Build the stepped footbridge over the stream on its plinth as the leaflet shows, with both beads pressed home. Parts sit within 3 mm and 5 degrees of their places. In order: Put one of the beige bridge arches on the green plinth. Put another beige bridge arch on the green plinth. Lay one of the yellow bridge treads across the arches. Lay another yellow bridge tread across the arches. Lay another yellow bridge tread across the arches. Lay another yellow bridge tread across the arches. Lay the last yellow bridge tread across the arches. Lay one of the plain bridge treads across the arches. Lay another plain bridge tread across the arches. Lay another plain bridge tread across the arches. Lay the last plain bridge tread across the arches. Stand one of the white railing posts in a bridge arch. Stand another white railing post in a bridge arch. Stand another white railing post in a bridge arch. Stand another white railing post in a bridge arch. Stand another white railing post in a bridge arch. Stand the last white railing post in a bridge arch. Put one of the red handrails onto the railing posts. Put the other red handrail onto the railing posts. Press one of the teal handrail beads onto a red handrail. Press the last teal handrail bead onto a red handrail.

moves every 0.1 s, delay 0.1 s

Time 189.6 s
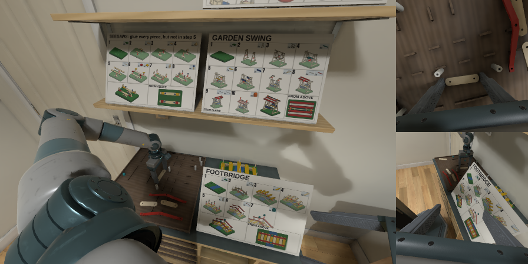C535 R566597283447571547567500574113e645595194 L444680388500600500468500405093e386562351 E542536

L500499499500500500495
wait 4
L500490498
L501479498
L502464498
L507455498
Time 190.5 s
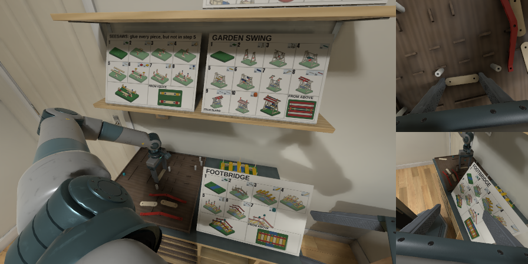C535 R566597283447571547567500574113e645595194 L444677388500600500468500405089e385561351 E542536

L524459497
L542469498
L558481498
L565488498e533533524
L568492498
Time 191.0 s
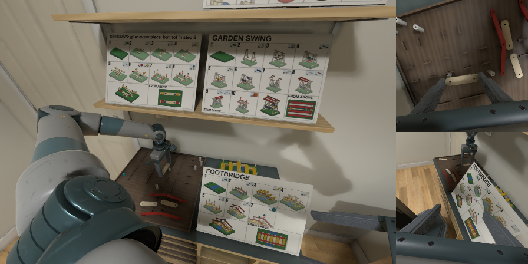C535 R566597283447571547567500574113e645595194 L455664388500600500468500405089e387560352 E542536

L568493499
L567495502501498500500
L566495506501497500500
L567493509501496500500
L567492510500496500500e558526524
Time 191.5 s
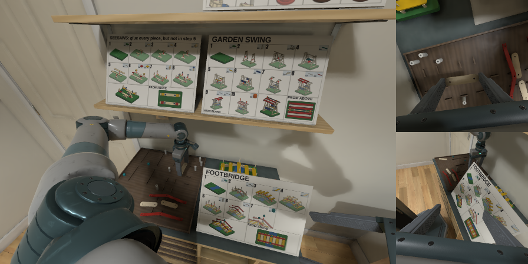C535 R566598283447571547567500574113e645596193 L481663388500600500469500405089e403576362 E542536

L567492511501496499500
L567492511501496499500
L567492510501496500500
L567493509501496500500
L567494506
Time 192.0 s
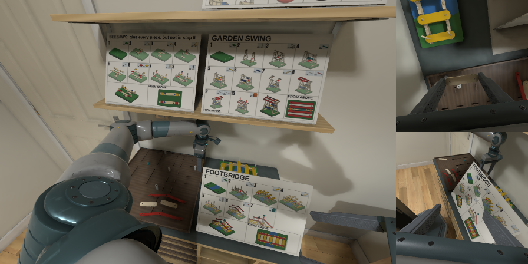C535 R566598283447571547567500574113e645595194 L508659393500600500475500403089e427584370 E542536

L568496503
L567497500
L566498497
L559498496
L551500495
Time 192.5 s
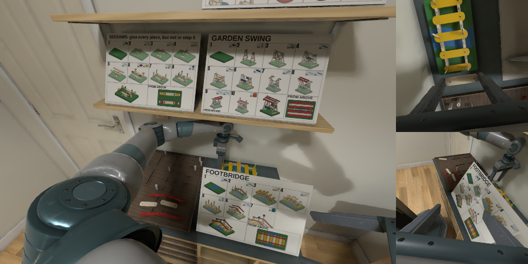C535 R566598282447571547567500574113e644595194 L538658394500600500477500403089e458589373 E542536

L540502495
L531504495
L523505496
L517505496
L512505497
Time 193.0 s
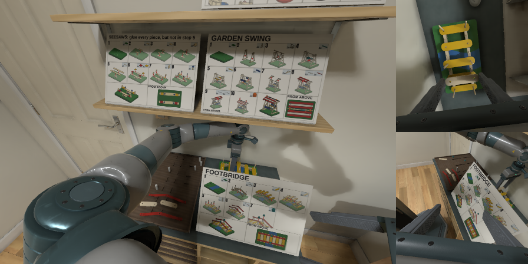C535 R566598282447571547567500574113e644595194 L553660393500600500477500403089e470591371 E542536

L508505498
hold
hold
L500500499
hold
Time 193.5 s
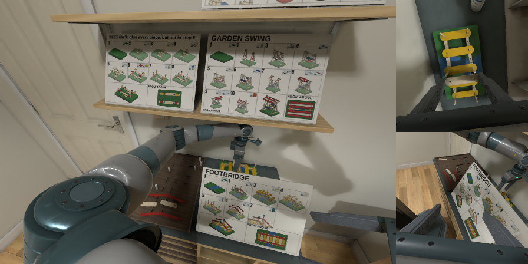C535 R566598282447571547567500574113e644595194 L556662392500600500477500403089e473591371 E542536

hold
hold
hold
L498499499
L498499500499500500500
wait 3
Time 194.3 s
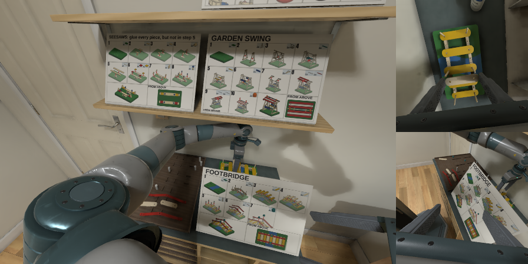C535 R566598282447571547567500574113e644595194 L555662392500600499477499403089e473591371 E542536

hold
L501501499
L501504499
L501506499500499499500
L500506499
L500504499
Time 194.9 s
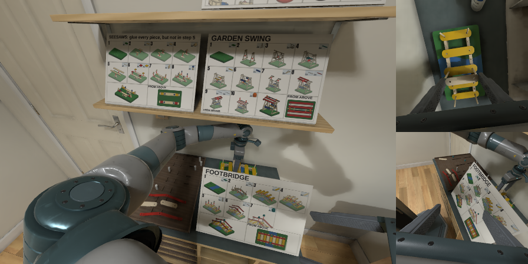C535 R566598282447571547567500574113e644595194 L556664392500600499478499403089e473592371 E542536

L499503499
hold
hold
hold
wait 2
L499499499500501500500
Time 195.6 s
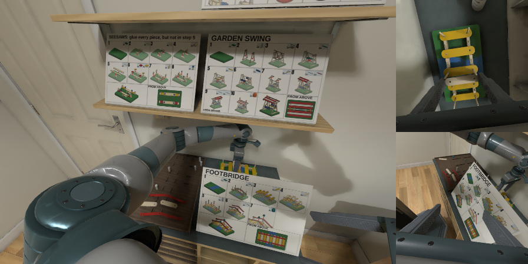C535 R566598282447571547567500574113e644595194 L556665392501600499478500402089e473593370 E542536

hold
L499500499
L499501499
hold
L500502499
hold
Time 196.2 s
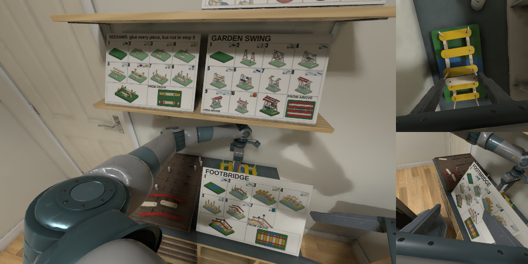C535 R566598282447571547567500574113e644595194 L556665392501600499477499403089e473593370 E542536

L500502500
hold
hold
hold
hold
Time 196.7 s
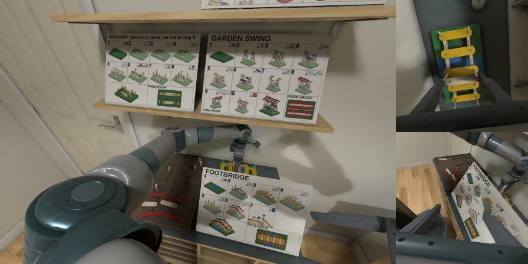C535 R566598282447571547567500574113e644595194 L556666392501600499477499403089e473593370 E542536

L499500499
L499501499
L499502499
L499502499
hold
hold
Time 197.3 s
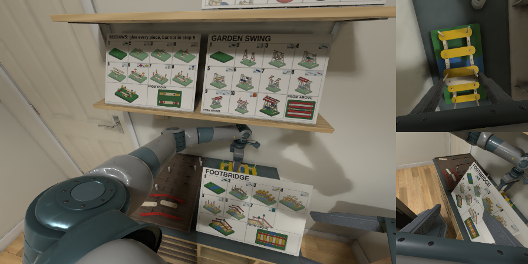C535 R566598282447571547567500574113e644595194 L556667392501600499477499403089e473594370 E542536

hold
hold
L499499499500500500514
L499499499500500500510
hold
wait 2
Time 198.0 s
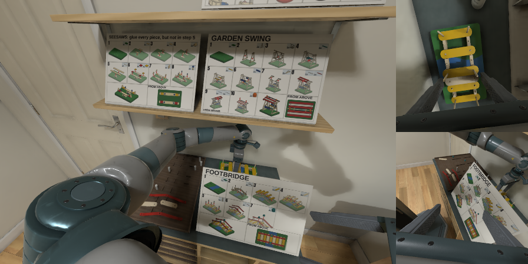C535 R566598282447571547567500574113e644595194 L556667392501600499477499403099e473594370 E542536

hold
L499497499
L499492499
L497486499
L492481500
L487479501
L482481502
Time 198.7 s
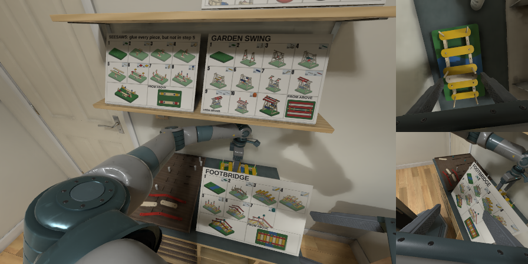C535 R566598282447571547567500574113e644595194 L555663392501600499477500403099e472592371 E542536

L482486502
L487492501
L493496499
hold
hold
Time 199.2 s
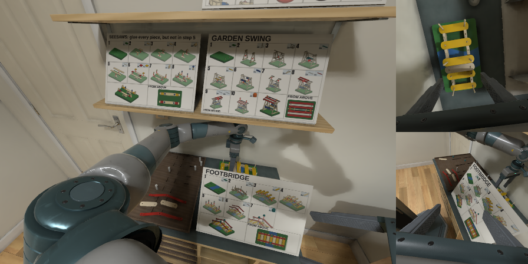C535 R566598282447571547567500574113e644595194 L550659393501600499477500403099e466590372 E542536

hold
L489499500
L478499501
L463499502
L452499501500499500500
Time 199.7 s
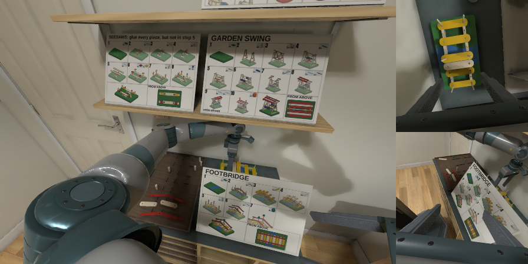C535 R566598282447571547567500574113e644595194 L546659393501600499477500403099e463590372 E542536

L441500500500497500500
L435500497500494500500
L432501492500491499500
L431503488500488499500
L431503483500485499500
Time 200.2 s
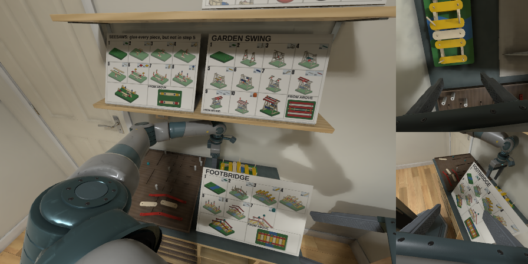C535 R566598282447571547567500574113e644595194 L522659393502600500484500401099e441588372 E542536

L433503480499483499500
L438502479499480499500
L445502478499478499500
L454502476500476499500
L463503475500475500500
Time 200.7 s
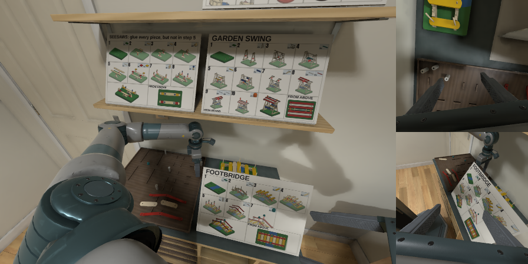C535 R566598283447571547567500574113e645596194 L497661386503600501510500401099e415582366 E542536

L470503474500475500500
L474503474499475500500
L475502474499475500500
L475501474500475500500
L474501475500475500500
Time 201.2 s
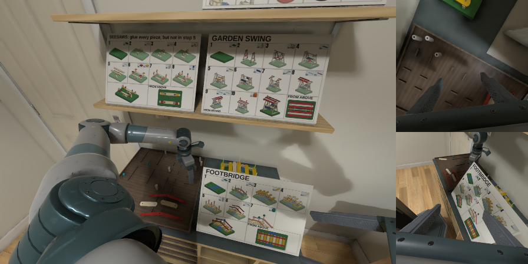C535 R566598283447571547567500574113e645596194 L484662375503600502547500412099e400576359 E542536

L473502474500475500500
L473502474500475500500
L474502473500475500500
L476502471500475501500
L478503469500476503500
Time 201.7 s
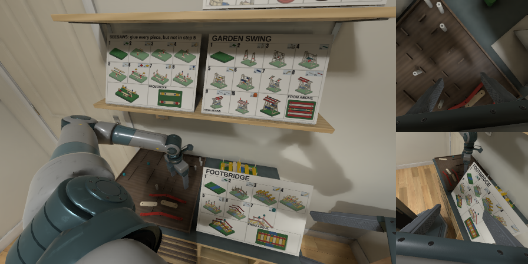C535 R566598283447571547567500574113e645596194 L473664365502600503575501434099e392569355 E542536

L482503466501476504500
L484503465501476506500
L486503464502477506500
L488503464501478506500
L490502468501481506500
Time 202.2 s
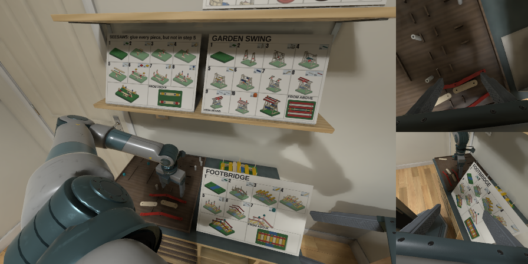C535 R566598283447571547567500574113e645596194 L467665353495600505591506459099e391570354 E542536

L492502473501484505500
L494501479501488504500
L495500484501491503500
L497499489500494502500
hold
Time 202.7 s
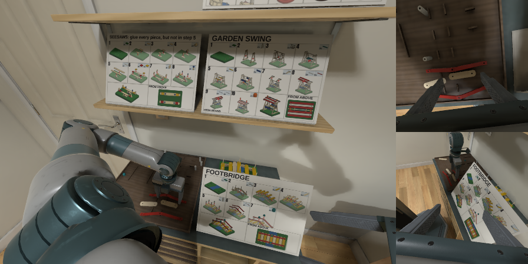C535 R566598283447571547567500574113e645596194 L464666344488599504597512477099e392574354 E542536

hold
hold
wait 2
L499507500500500499503
L499515501499501498497
L498522502
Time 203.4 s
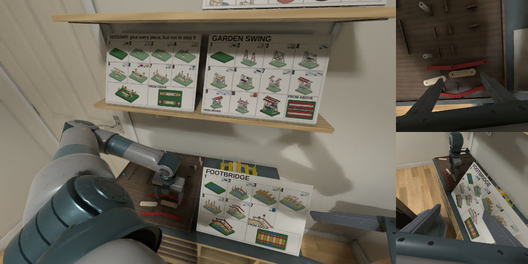C535 R566598283447571547567500574113e645596194 L464667343488599504597512479098e392575354 E542536

L498523502
L498521501499500499500
L498517500
L498513499
L498509499
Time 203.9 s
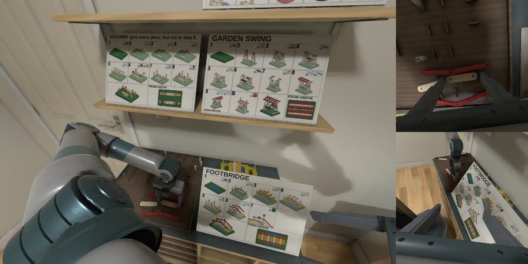C535 R566598283447571547567500574113e645596194 L464675344490599502597511479096e392577353 E542536

L499506499e503501502
L499505500
hold
hold
hold
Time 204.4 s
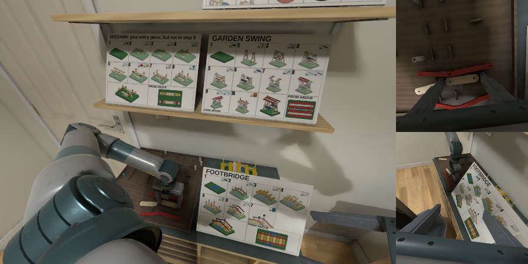C535 R566598283447571547567500574113e645595194 L463678344490599502597511479096e393578354 E542536

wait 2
L501499498500500500495
hold
L501500499500500500495
L500499499
L500499499501500500495
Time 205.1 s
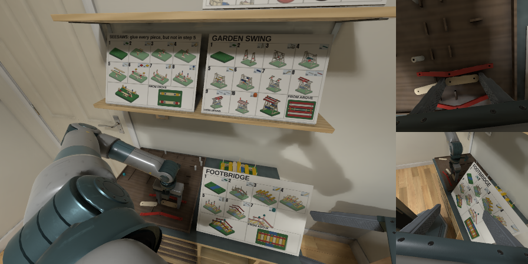C535 R566598283447571547567500574113e645595194 L463678344490599502597510479089e393578354 E542536

hold
hold
L499500499500500500500
hold
hold
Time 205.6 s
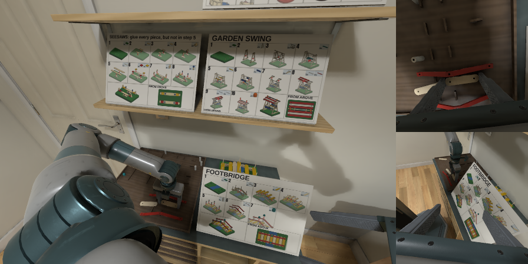C535 R566598283447571547567500574113e645595194 L463678344490599503597510479089e393578354 E542536

hold
L500490499
L501479499
L503464500500501500500
L505456503500504500500
L509462510500510498500
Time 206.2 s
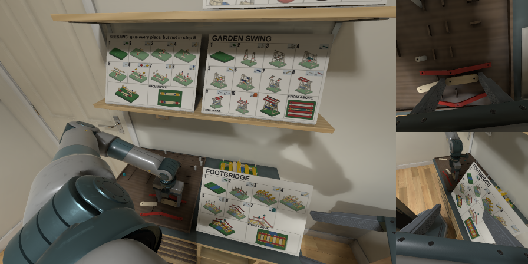C535 R566598283447571547567500574113e645595194 L464672344490599503597510478089e392574354 E542536

L512475517499516497500
L514488523499521496500
L514494525499523496500
L514497526499524495500
L514497526500524495500
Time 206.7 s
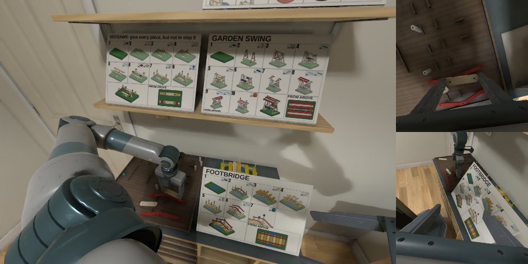C535 R566598283447571547567500574113e645595194 L468664351494600503591507458089e392570355 E542536

L515497526500524495500
L515496526500524496500
L517496525500524496500
L519497524500524497500
L522498525500524498500
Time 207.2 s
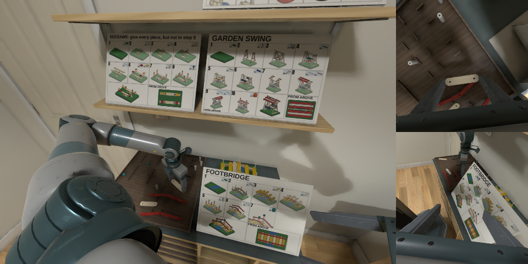C535 R566597283447571547567500574113e645595194 L474663362501600503572501430089e392570355 E542536

L523498525501524499500
L524498525501524499500
L524497525501524499500
L524497525501524500500
L525497525501524500500
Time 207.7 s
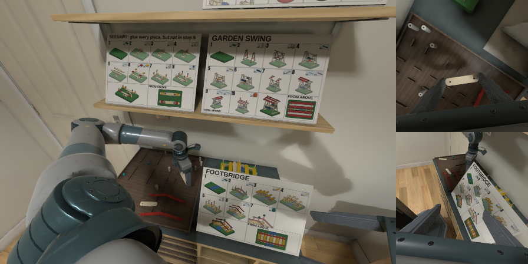C535 R566598283447571547567500574113e645595194 L483662372504600502544500410089e399575359 E542536

L525498525501524500500e527512513
L527498525500525499500
L531498525500524498500
L536496525500523497500
L546493524500521494500
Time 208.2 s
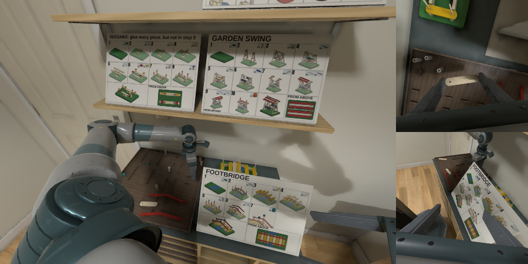C535 R566598283447571547567500574113e645595194 L494662382505600500512499401089e409580363 E542536

L555489522500518491500
L562487520500516489500
L565486519499514488500
L566484516499512487500
L567483512498509487500
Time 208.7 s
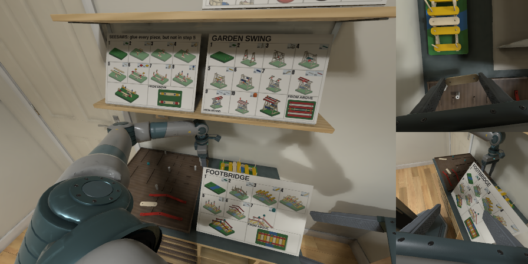C535 R566598283447571547567500574113e645595194 L518658392517598496484498401089e427587369 E542536

L568480505498506486500
L568479499498503486500
L568481493499501488500
L568485490499500490500
L569490487
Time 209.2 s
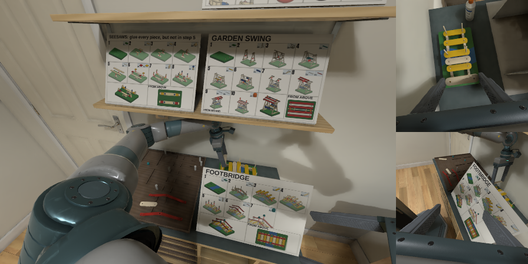C535 R566598282447571547567500574113e645595194 L542652394533594491477499403089e440590371 E542536

L568495486
L562502485501500503500
L553507486502500508500
L539514489504500515500
L526519492505500519500
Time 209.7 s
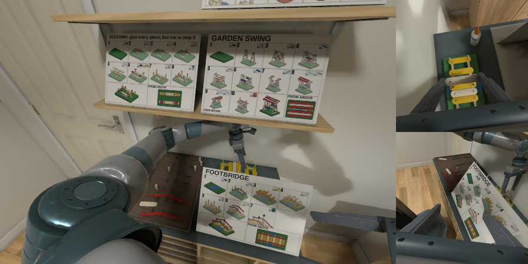C535 R566598282447571547567500574113e644595194 L568651389534593490477498403089e463593371 E542536

L517521495506500520500
L511520497505500518500
L508518499504500515500
L506517499503500511500
L505517499503500509500
